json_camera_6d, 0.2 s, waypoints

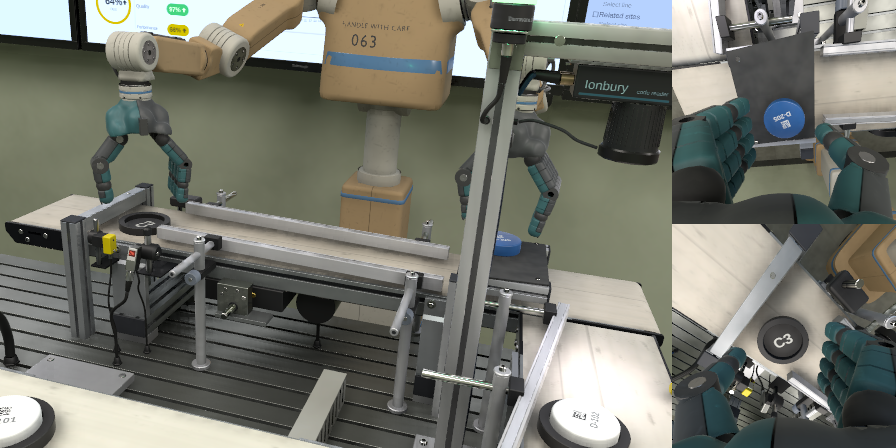R -387 -72 1262, -3 94 34, 91 -11 40, 113, tips 0 -71 181, 43 68 183, 14 68 183, -14 68 183, -43 68 183. L 298 -23 1118, -5 95 30, -93 -15 33, 93, tips 0 61 181, 43 -58 184, 14 -58 184, -14 -58 184, -43 -58 184. Camera 473, 6 -94 -34
{"right": {"position": [-0.387, -0.072, 1.262], "rotation": [-0.417, -0.318, 0.852, 0.908, -0.114, 0.402], "gripper": 0.113, "thumb": [0.000, -0.071, 0.181], "index": [0.043, 0.068, 0.183], "middle": [0.014, 0.068, 0.183], "ring": [-0.014, 0.068, 0.183], "little": [-0.043, 0.068, 0.183]}, "left": {"position": [0.298, -0.023, 1.118], "rotation": [-0.361, 0.262, -0.895, -0.931, -0.154, 0.331], "gripper": 0.093, "thumb": [0.000, 0.061, 0.181], "index": [0.043, -0.058, 0.184], "middle": [0.014, -0.058, 0.184], "ring": [-0.014, -0.058, 0.184], "little": [-0.043, -0.058, 0.184]}}

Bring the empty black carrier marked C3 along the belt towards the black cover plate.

{"right": {"position": [-0.388, -0.067, 1.263], "rotation": [-0.417, -0.314, 0.853, 0.908, -0.113, 0.403], "gripper": 0.113, "thumb": [0.000, -0.071, 0.181], "index": [0.043, 0.068, 0.183], "middle": [0.014, 0.068, 0.183], "ring": [-0.014, 0.068, 0.183], "little": [-0.043, 0.068, 0.183]}, "left": {"position": [0.297, -0.020, 1.118], "rotation": [-0.361, 0.263, -0.894, -0.931, -0.154, 0.331], "gripper": 0.094, "thumb": [0.000, 0.061, 0.181], "index": [0.043, -0.059, 0.184], "middle": [0.014, -0.059, 0.184], "ring": [-0.014, -0.059, 0.184], "little": [-0.043, -0.059, 0.184]}}
